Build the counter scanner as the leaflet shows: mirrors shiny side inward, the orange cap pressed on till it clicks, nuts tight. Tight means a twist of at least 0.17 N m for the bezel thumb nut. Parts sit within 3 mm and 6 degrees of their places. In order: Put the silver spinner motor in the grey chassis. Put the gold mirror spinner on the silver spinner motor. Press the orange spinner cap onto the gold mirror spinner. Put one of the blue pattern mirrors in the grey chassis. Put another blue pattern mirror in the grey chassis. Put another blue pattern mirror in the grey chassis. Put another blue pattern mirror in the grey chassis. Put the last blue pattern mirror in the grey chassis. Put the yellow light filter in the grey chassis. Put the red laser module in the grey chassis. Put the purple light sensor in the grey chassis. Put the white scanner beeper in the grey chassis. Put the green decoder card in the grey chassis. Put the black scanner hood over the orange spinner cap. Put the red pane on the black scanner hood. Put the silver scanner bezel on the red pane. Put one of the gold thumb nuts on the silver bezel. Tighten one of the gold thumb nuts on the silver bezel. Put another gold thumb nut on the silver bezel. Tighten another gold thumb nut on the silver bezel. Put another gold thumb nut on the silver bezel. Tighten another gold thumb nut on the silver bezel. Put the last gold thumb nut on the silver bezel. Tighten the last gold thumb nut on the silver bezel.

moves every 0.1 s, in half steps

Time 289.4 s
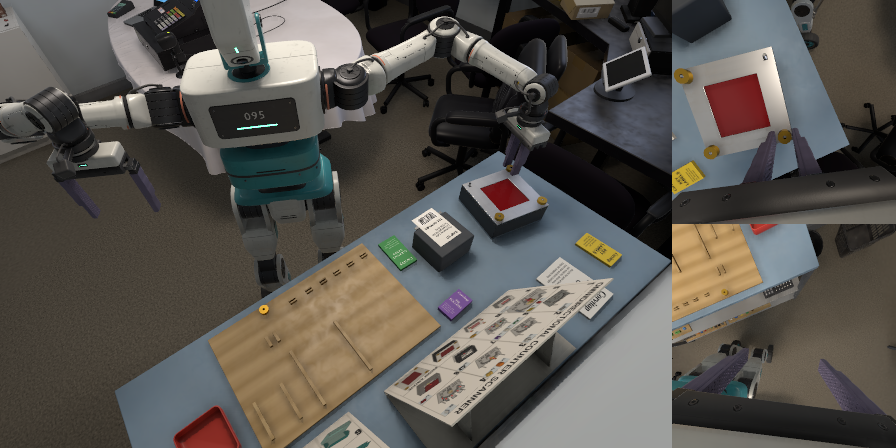C551 R371658394500600500400500493128e314621432 L618711464500600500462500592029e566633518

L500500500500386500500e500498500
L500500500500384500500
L500500500500384500500e500498500
L500500500500384500500
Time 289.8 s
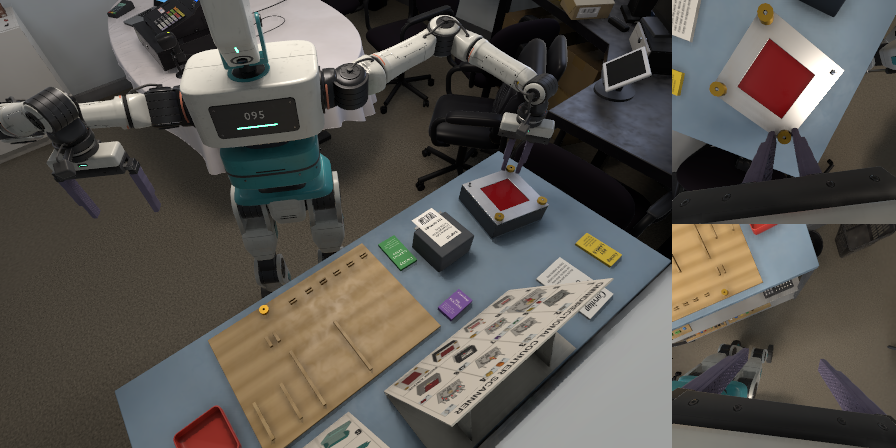C551 R371658394500600500400500493128e313621432 L618711464500600500405500530029e566632518

L500500500500392500500e501494497
L500500500500434500500
L500500500500478500500
hold
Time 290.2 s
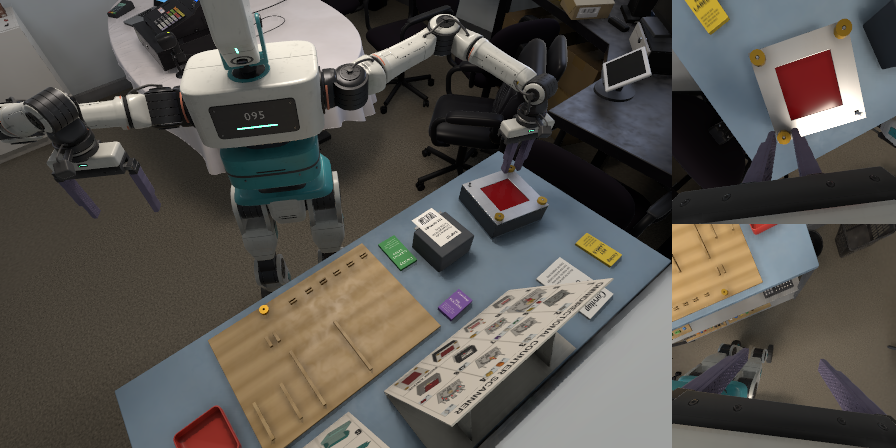C551 R371658394500600500400500493128e314621432 L618711464500600500402500479029e566631517

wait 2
L499500498500500500484
hold
L500500500
hold
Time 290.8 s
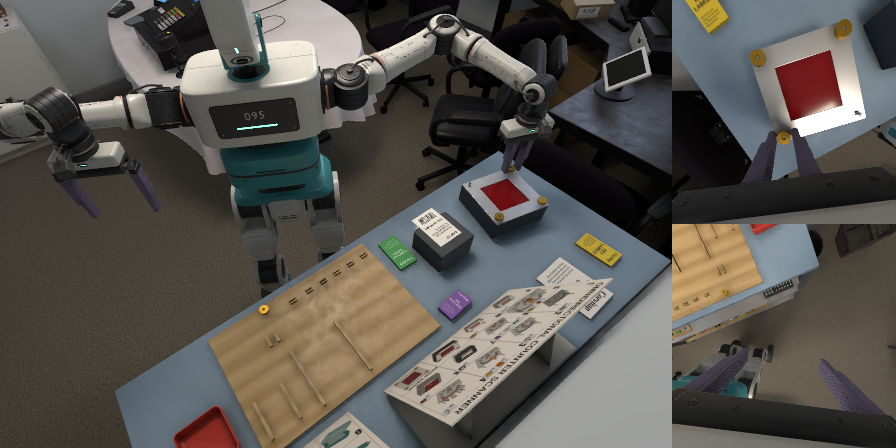C551 R371658394500600500400500493128e314621432 L618711464501600500402501479023e566631517

hold
hold
L500500500500504500500
L500500500501524502500
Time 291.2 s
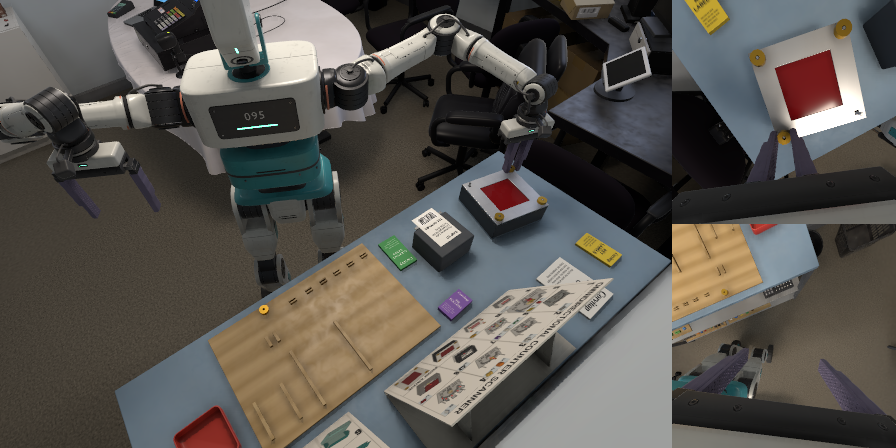C551 R371658394500600500400500493128e314621432 L618711464501600500402500480022e566631517

L500500500501550502500e500504500
L500500500500580500500
L500500500500604500500e499508503
L500500500500614500500
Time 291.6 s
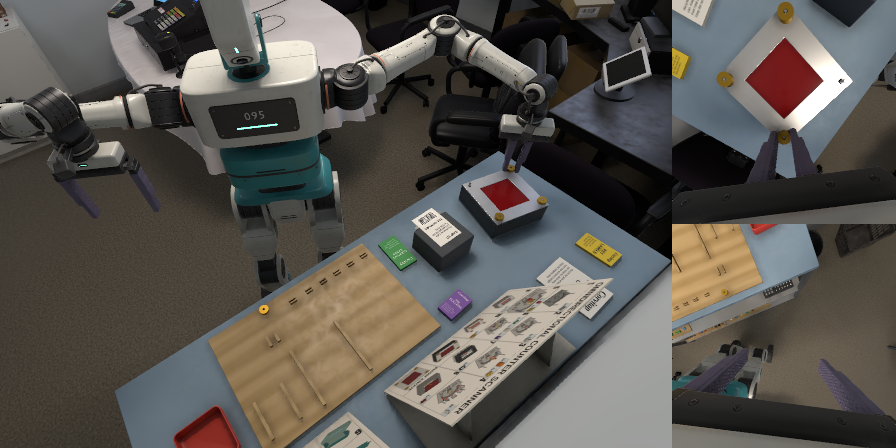C551 R371658394500600500400500493128e313621432 L618711464500600500403500526022e566632517

L500500500500616500500e499506503
L502500499500616500500
L502500499500616500500e502510499
L502500499500616500500
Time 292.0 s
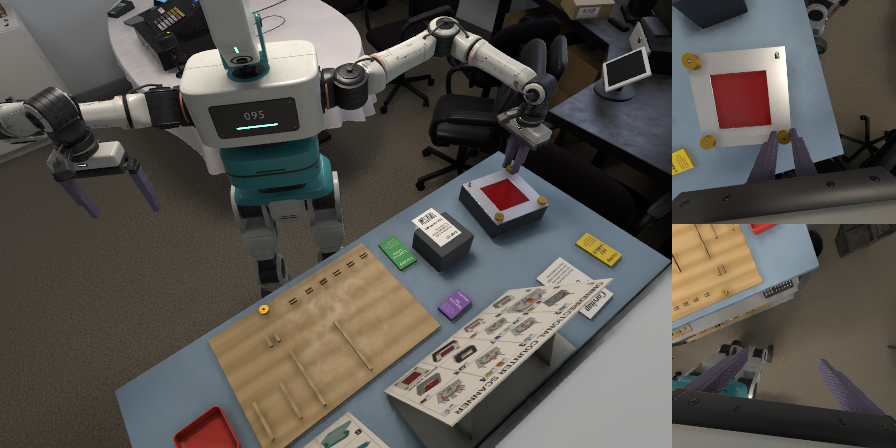C551 R371658394500600500400500493128e313621432 L618711465500600500458500591022e566634518

L502500499500616500500
L504500498499616498500e502506499
L503500497499616498500
L503500497500616500500
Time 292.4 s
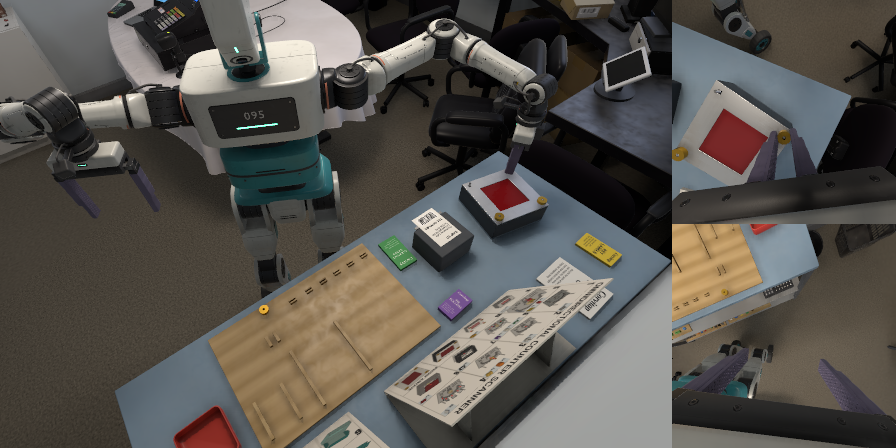C551 R371658394500600500400500493128e313621432 L618711465500600500543500590022e566634518

L503500497500616500500e500506500
L503500497499616498500
L502502495498616501500e497504503
L500502496498616501500
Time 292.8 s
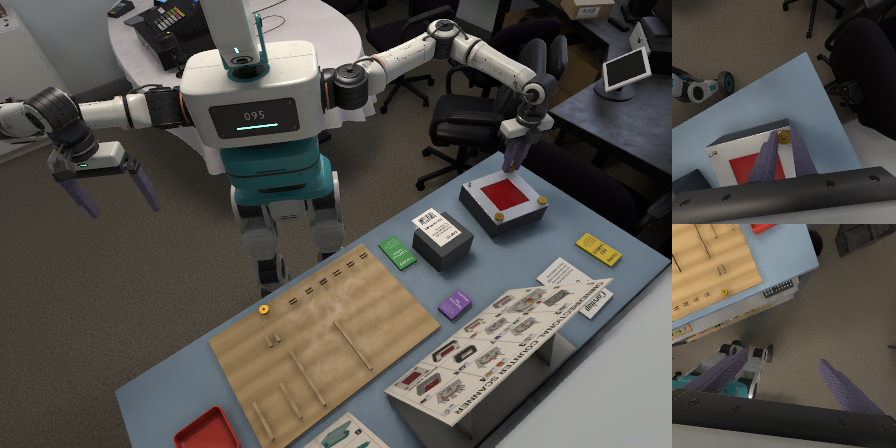C551 R371658394500600500400500493128e314621432 L618711465500600501599500514022e566635518

L500502496498616501500e500504500
L500502496498616501500
L500502496500616500500e502510499
L498502496500616500500
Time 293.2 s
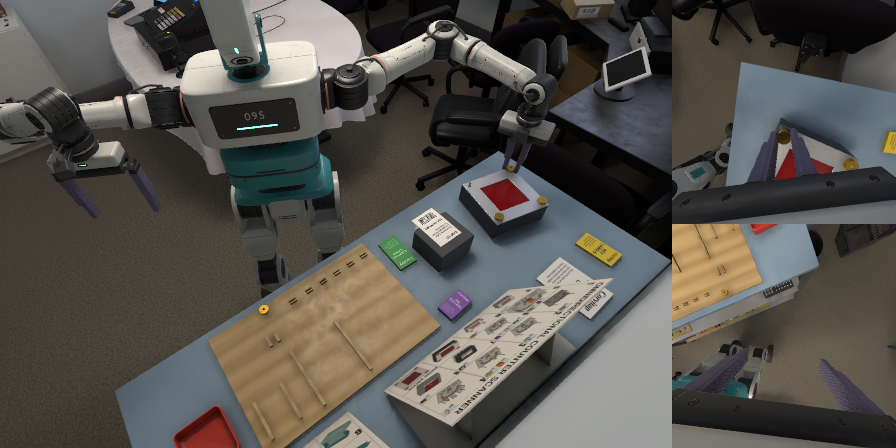C551 R371658394500600500400500493128e314621432 L618711465500600501574500433022e566636518

L498502496498616501500
L498502496501616502500e501502497
L498502496501616502500
L497502497501616502500e500506500
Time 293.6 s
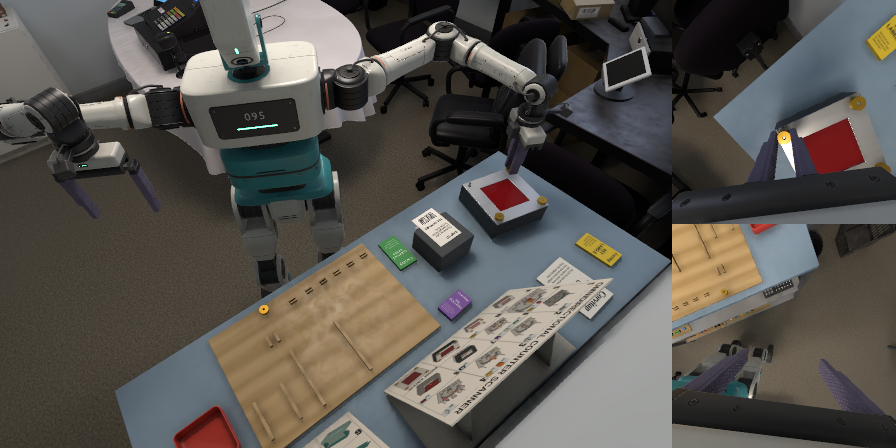C551 R371658394500600500400500493128e314621432 L618711465500600500496500400022e566636518

L497502497500608500500
L497502499500568500500
L497502499501524502500
L497502499501504502500
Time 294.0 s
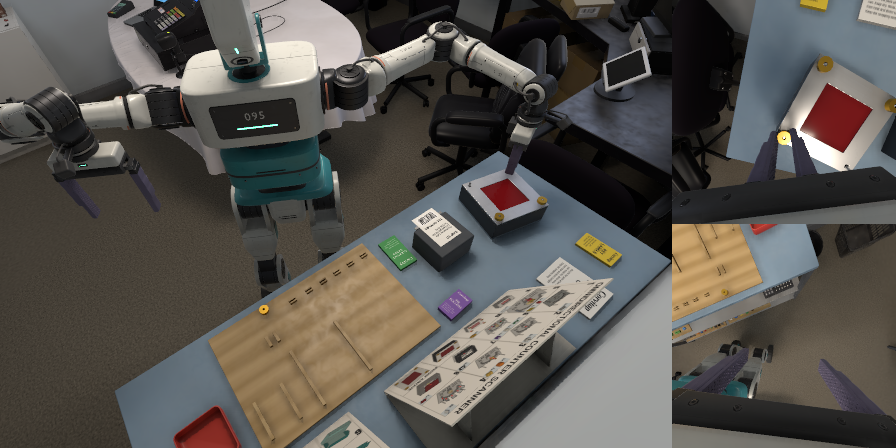C551 R371658394500600500400500493128e314621432 L618711465500600500447500415022e566636518

hold
L497502499500500500514
L497502499500498500507
L497502499500490500500
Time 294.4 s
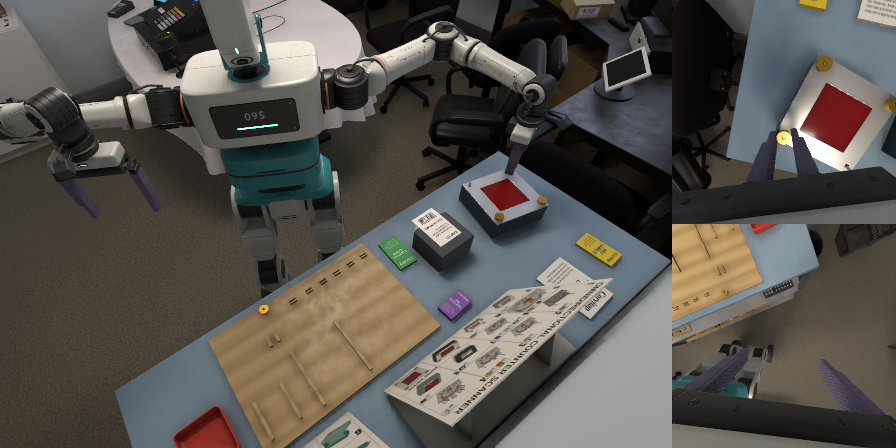C551 R371658394500600500400500493128e314621432 L618712464500600500447500415036e566636518

L498500501500470500500e502506499
L501500502500448500500
L501500502498420501500
L500500500498396501500e500498500
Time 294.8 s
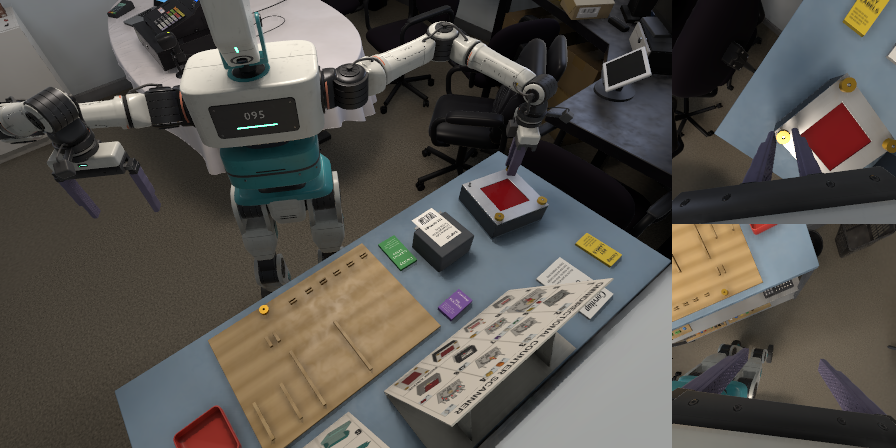C551 R371658394500600500400500493128e313621432 L618712465500600500493500400029e566636518

L500500500500386500500
L500500500500386500500e500500500
L500500500500386500500
L500500500500384500500e500500500
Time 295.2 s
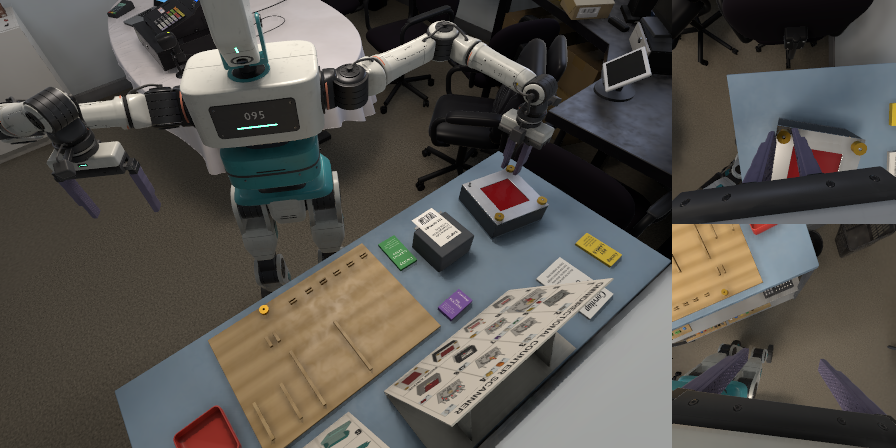C551 R371658394500600500400500493128e313621432 L618712465500600500571500430029e566636518

L500498500500384500500
L500500500498384501500e500498500
L500500500498384501500
L500500500500384500500e500500500
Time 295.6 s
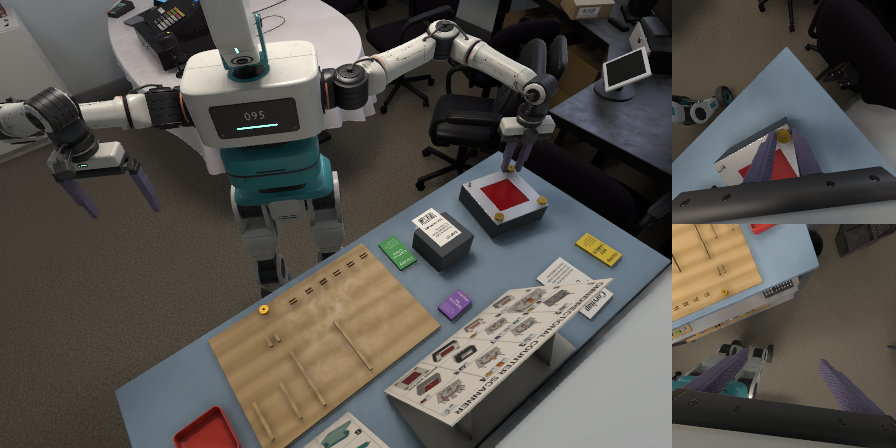C551 R371658394500600500400500493128e313621432 L618711465500600500599500511029e566635518

L500500500500384500500
L499500498500386500500e500498500
L500500500500386500500
L500500500500384500500e500498500
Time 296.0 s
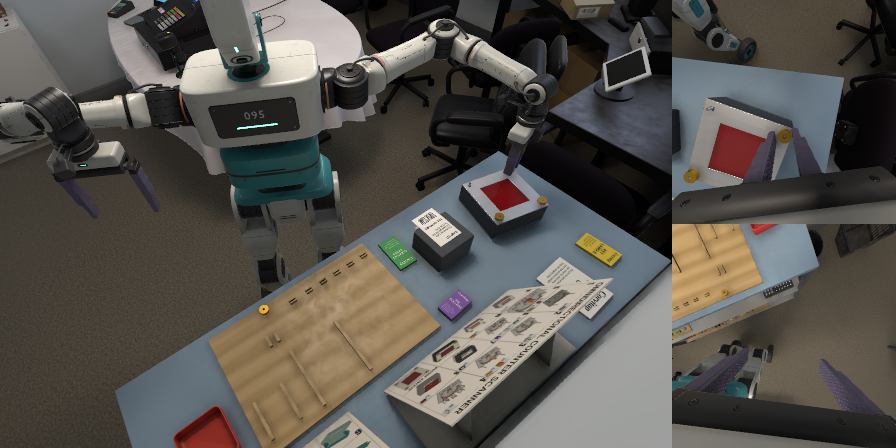C551 R371658394500600500400500493128e313621432 L618712465500600500556500583029e566635518

L500500500500384500500
L500500500500384500500e500498500
L500500500500384500500
L500500500500384500500e500498500
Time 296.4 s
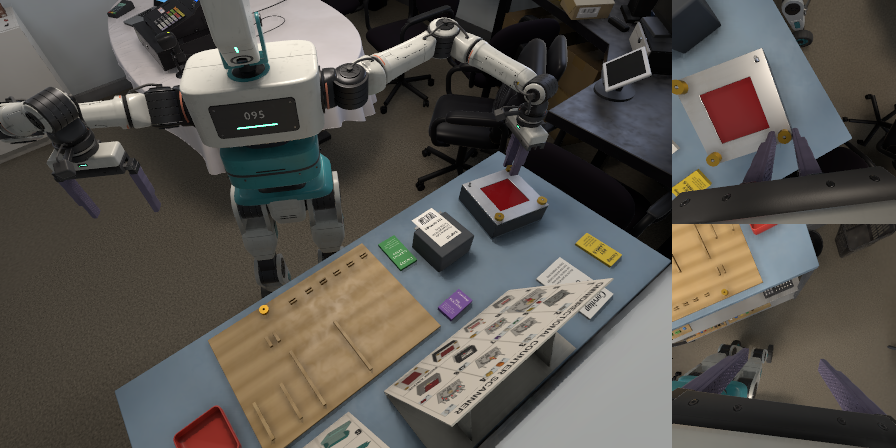C551 R371658394500600500400500493128e313621432 L618712465500600500471500596029e566634518

L500500500502386499500
L500500500500386500500
L500500500500384500500e498494501
L498500501500384500500
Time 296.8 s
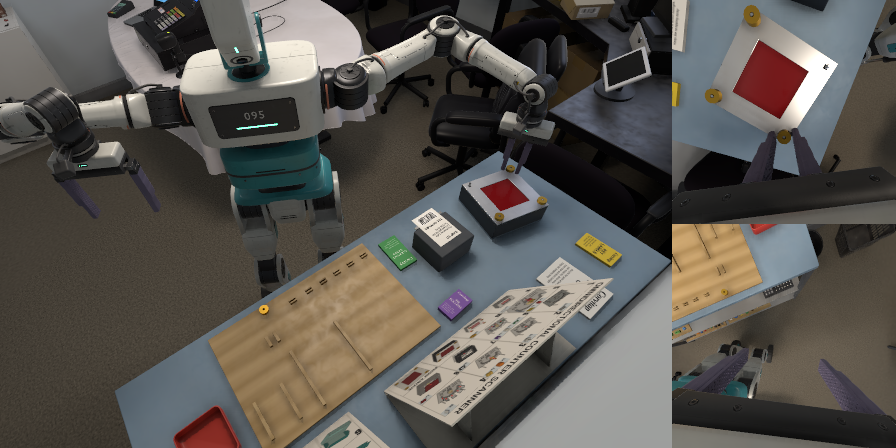C551 R371658394500600500400500493128e313621432 L618712465500600500408500539029e566633518

L500500500500384500500e500500500
L500500500500392500500
L500500500500434500500
L500500500500478500500
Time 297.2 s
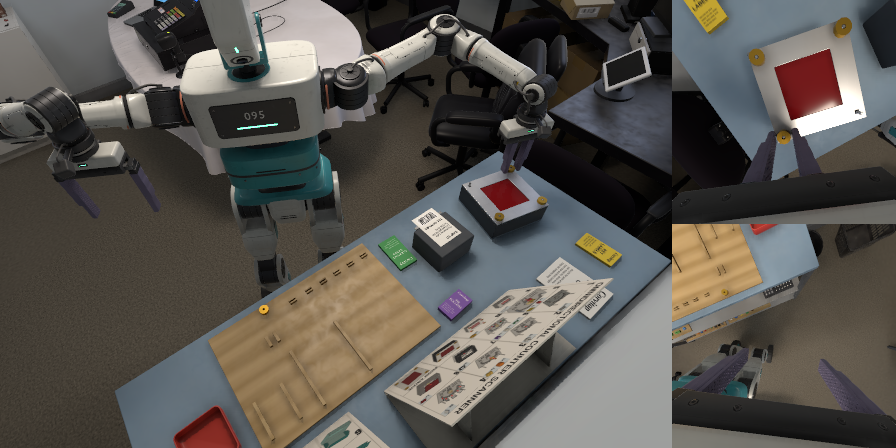C551 R371658394500600500400500493128e313621432 L618711465500600500402500478029e566632517

hold
hold
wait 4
L500500500500500500484
hold
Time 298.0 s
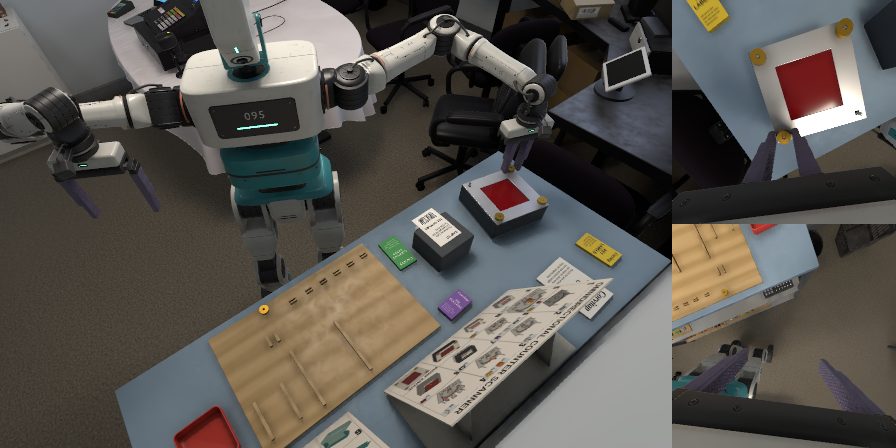C551 R371658394500600500400500493128e313621432 L618712465500600500402500478028e566632517

hold
hold
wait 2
L500500500500512500500
L500500500500536500500
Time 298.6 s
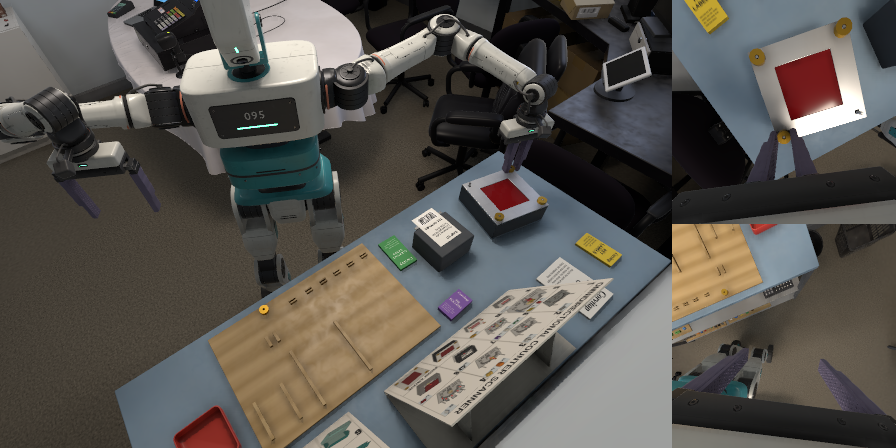C551 R371658394500600500400500493128e313621432 L618712465500600500402500479022e566632517

L500500500500566500500e499508503
L500500500500594500500
L500500500500610500500
L500500500500614500500e502508499
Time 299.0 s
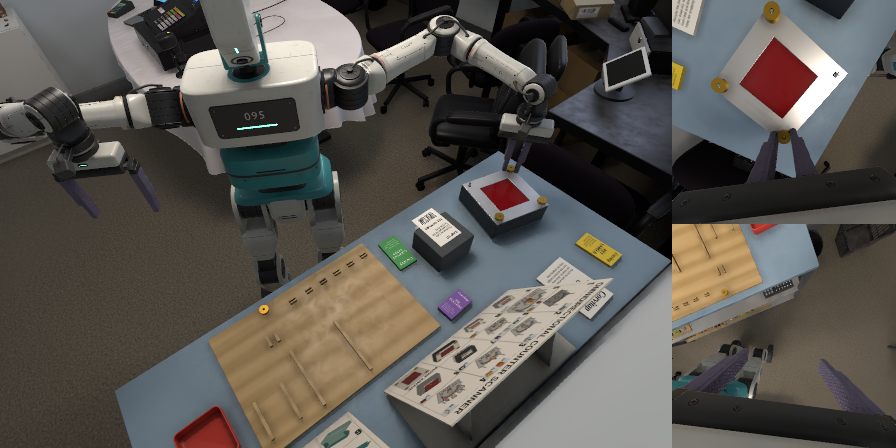C551 R371658394500600500400500493128e314621432 L618712465500600500411500545022e566632518

L500500500500616500500
L500500500500616500500e502508499
L500500500502616499500
L500500500502616499500e500504500
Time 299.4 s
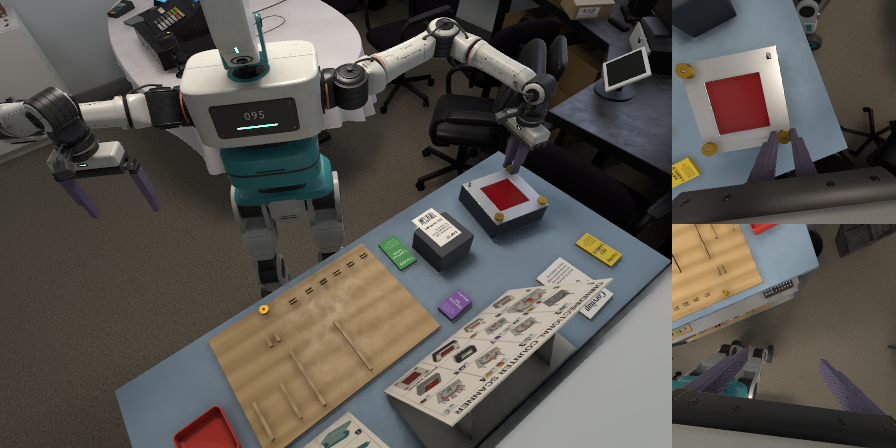C551 R371658394500600500400500493128e313621432 L618712465500600500478500597022e566634518

L500500500500616500500
L500500500500616500500e502506499
L502500499500616500500
L502500499500616500500e500504500
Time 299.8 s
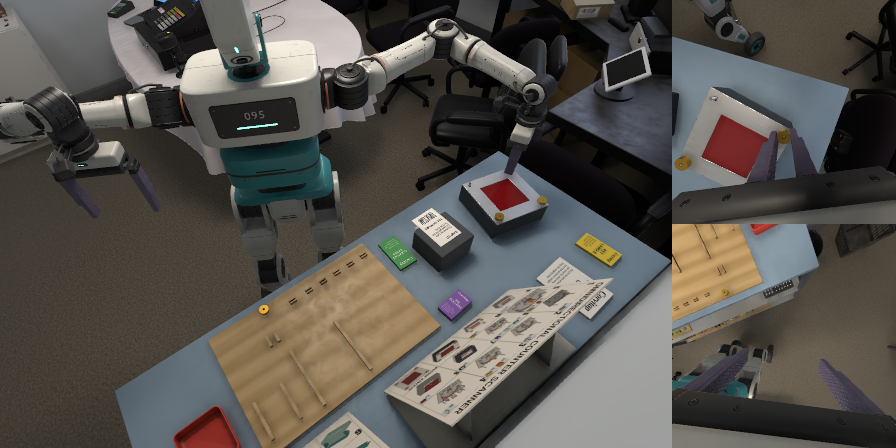C551 R371658394500600500400500493128e313621432 L618712465500600500561500579022e566634518

L500500500500616500500
L500500500500616500500e502508499
L500500500500616500500
L500500500500616500500e500502500
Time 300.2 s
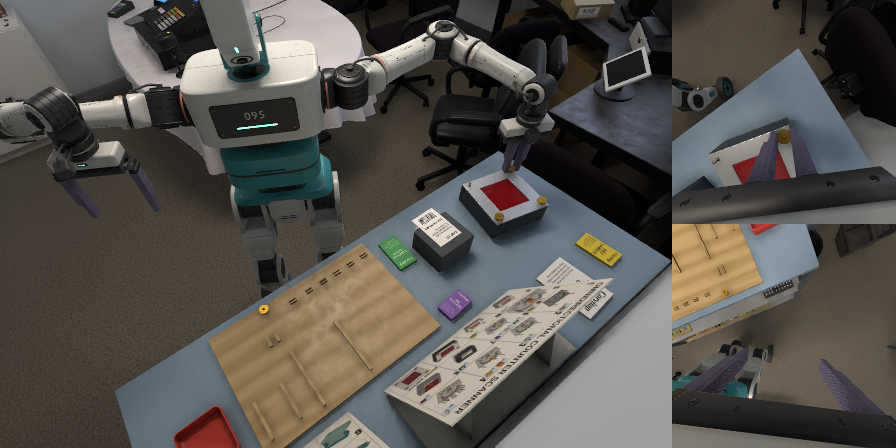C551 R371658394500600500400500493128e313621432 L618712465500600500599500515022e566636518

L500500500500616500500
L500500500500616500500e500504500
L500500500500618500500
L500500500500618500500e502508499
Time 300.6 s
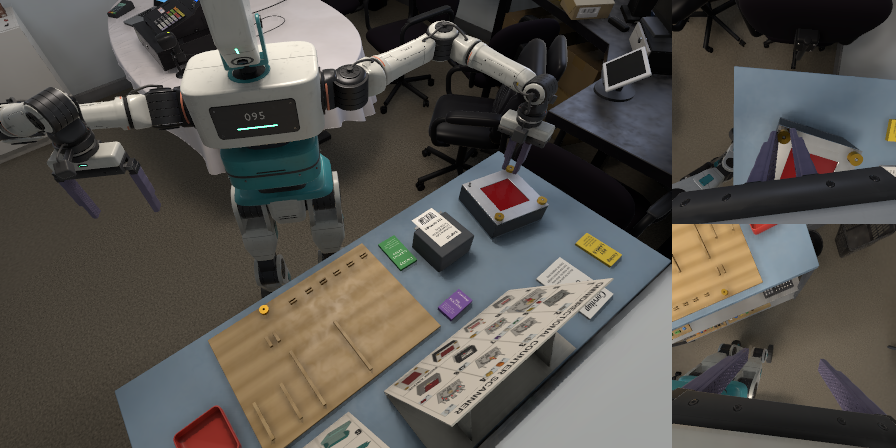C551 R371658394500600500400500493128e314621432 L618712465500600500566500425022e566636518

L500500500500616500500
L500500500500616500500e500502500
L500500500500616500500
L500500500500616500500e497504503
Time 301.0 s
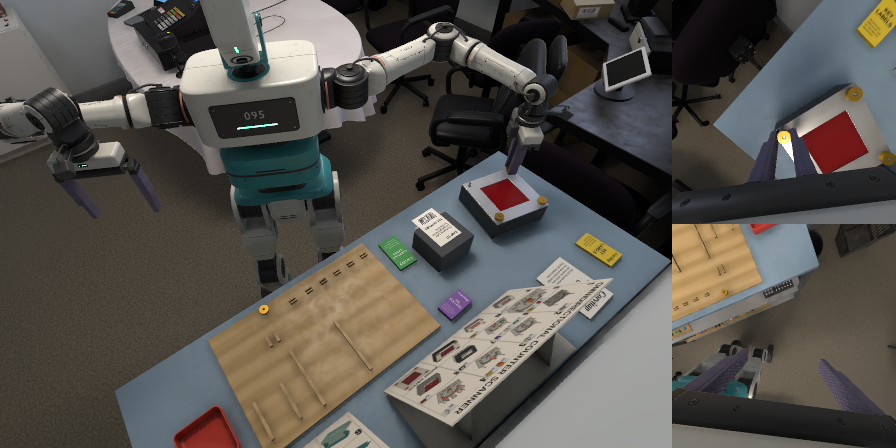C551 R371658394500600500400500493128e313621432 L618712465500600500484500401022e566637518

L500500500500590500500
L500500500500542500500
hold
hold
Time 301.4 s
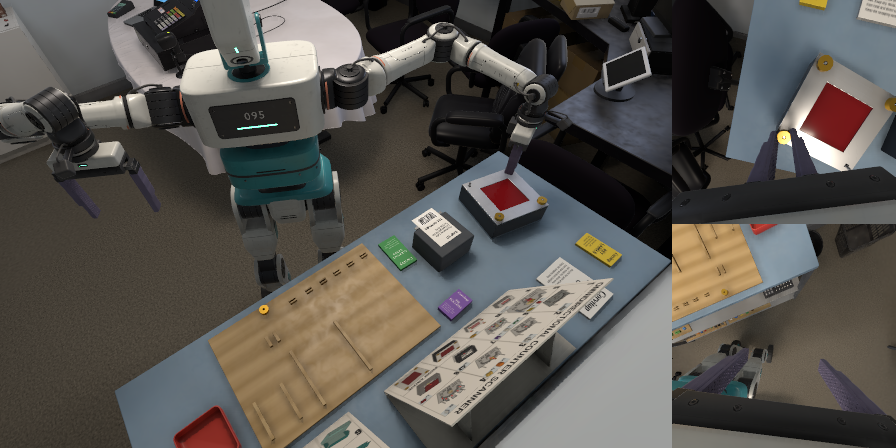C551 R371658394500600500400500493128e313621432 L618712465500600500446500416022e566637518

L500500500500498500515
L500500500500492500507
L500500500500472500500
L500500500500448500500e497500503
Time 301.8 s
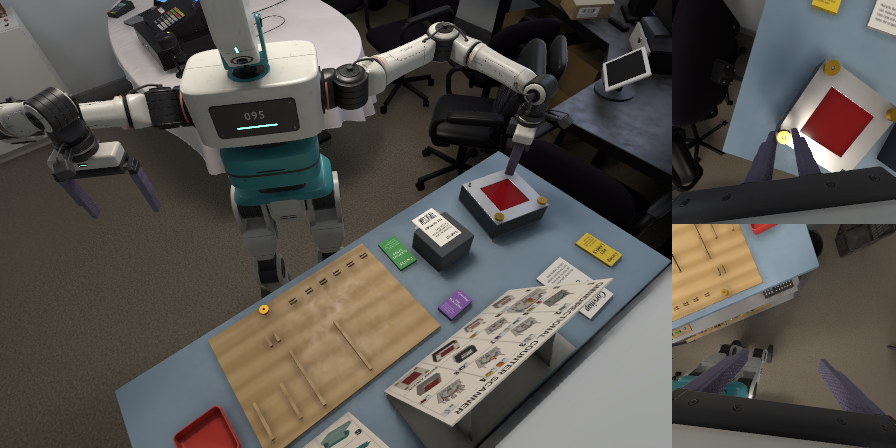C551 R371658394500600500400500493128e313621432 L618712465500600500460500408037e566637518

L500500500500420500500
L500500500500398500500e500500500
L500500500500386500500
L500500500500384500500e497498503
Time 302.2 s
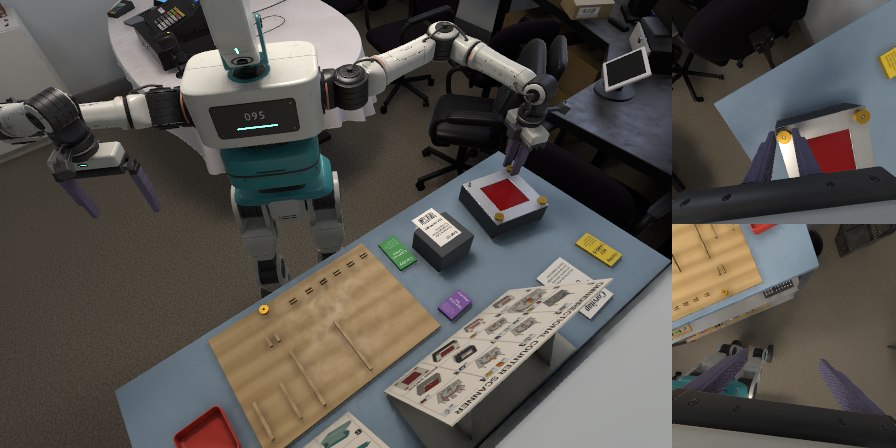C551 R371658394500600500400500493128e314621432 L618712465500600500535500406029e566636518

L500500500500384500500
L500500500500384500500e500500500
L499500498500386500500
L499500498500386500500e497500503
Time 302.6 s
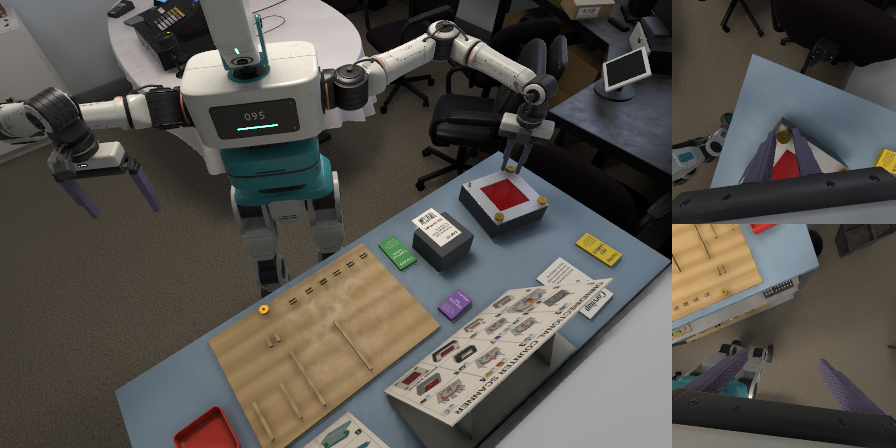C551 R371658394500600500400500493128e314621432 L618712465500600500594500467029e566636518

L500500500500384500500
L500500500500384500500e500498500
L500500500500384500500
L500500500499384498500e497496503
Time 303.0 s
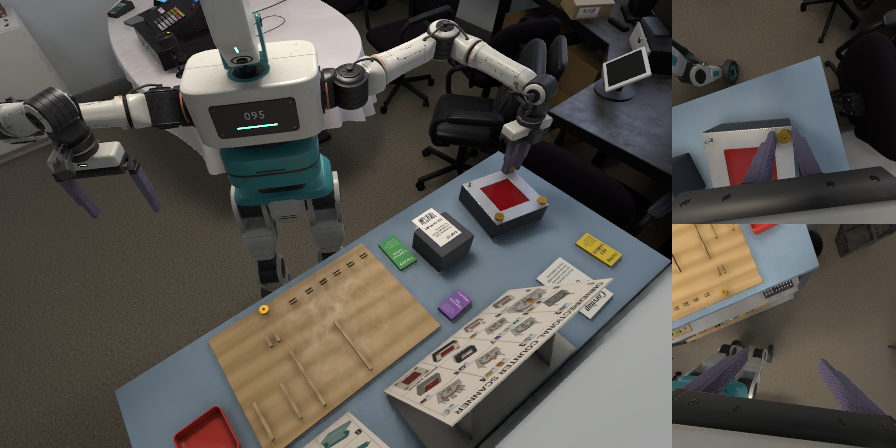C551 R371658394500600500400500493128e313621432 L618712465500600500586500552029e566635518

L501500502499384498500
L500498500500386500500e500498500
L500498500500386500500
L500502500500384500500e500500500
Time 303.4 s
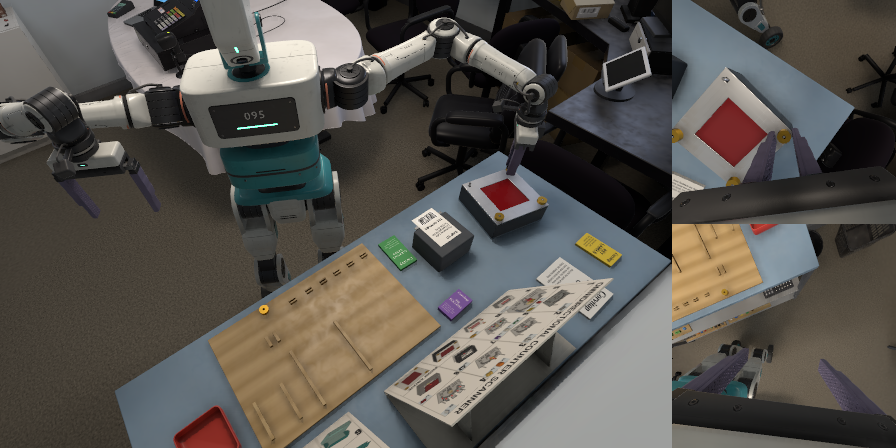C551 R371658394500600500400500493128e313621432 L618712465500600500526500596029e566634518

L500500500500384500500
L500500500500384500500e500500500
L500500500500384500500
L500500500500384500500
